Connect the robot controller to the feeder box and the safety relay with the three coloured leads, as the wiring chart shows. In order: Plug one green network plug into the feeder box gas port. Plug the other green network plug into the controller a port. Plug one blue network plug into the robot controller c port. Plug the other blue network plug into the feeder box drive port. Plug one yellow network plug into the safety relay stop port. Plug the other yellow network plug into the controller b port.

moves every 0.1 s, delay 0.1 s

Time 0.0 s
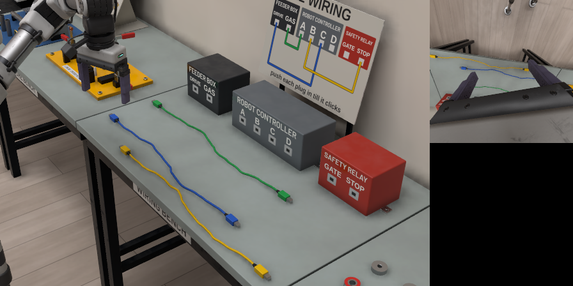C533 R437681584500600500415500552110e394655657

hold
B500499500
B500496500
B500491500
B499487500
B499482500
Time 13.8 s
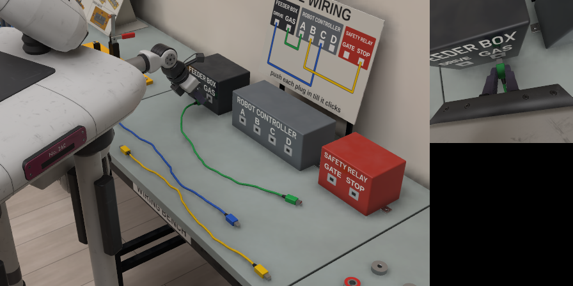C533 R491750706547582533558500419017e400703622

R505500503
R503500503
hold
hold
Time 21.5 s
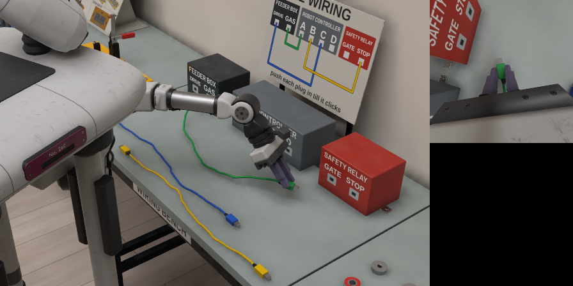C533 R549747593552581475457500410017e429702627

R471496546500481500500
R470499547500481500500
R469500548500481500500
R469500549500481501500
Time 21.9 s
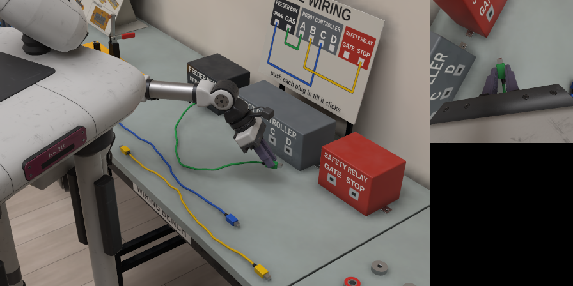C533 R539745610557581488479500402017e416700626

R469500549500481501500
R469500549501481500500
R469500548501481500500
R468500548500480500500
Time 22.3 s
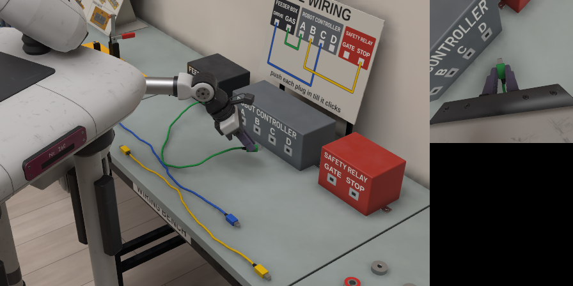C533 R527745630558582503506500400017e402698623

R468500548500480501500
R469501549500481501500
R472502547500481500500
R477505544500481500500
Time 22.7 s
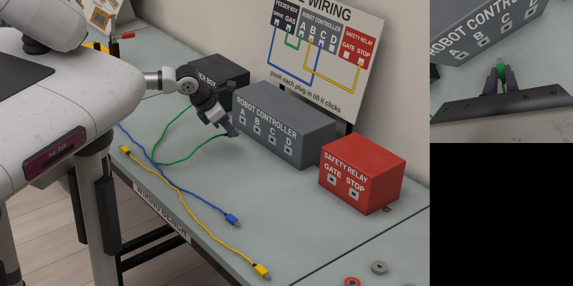C533 R512745652554582520536500407017e392697619

R491511537501482500500
R506516530501484501500
R516513522500489501500
R516506515
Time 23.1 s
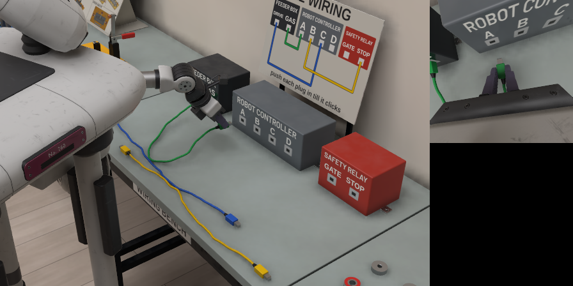C533 R510750666547582533558500418017e397698622

R510501508
hold
R501500500
hold
